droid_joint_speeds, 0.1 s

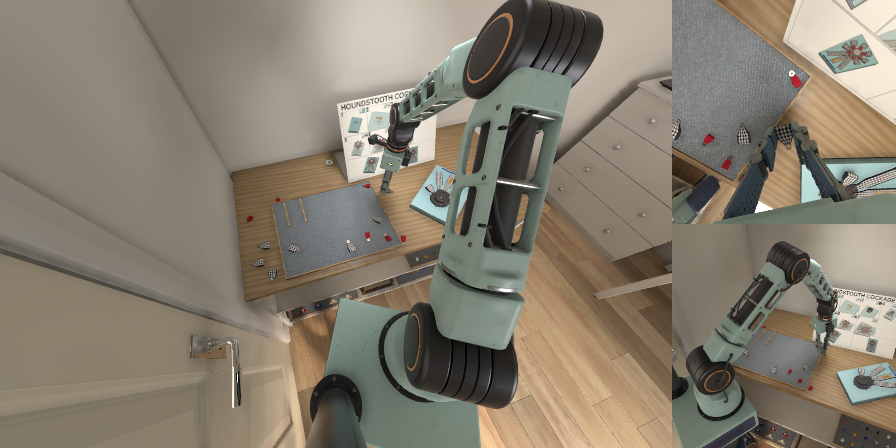R joints 0 46 13 93 -15 42 -60, 561 92 94, 1 0 -100, 99 -16 1, 25. Torso joints 430. Base. Camera -14 150 731, 50 11 -86, 22 -98 0

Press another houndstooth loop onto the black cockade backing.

[0.63, 0.10, 0.11, -0.17, -0.07, 0.05, -0.80, 1.00, 0.000, 0.000, 0.000, 0.00]
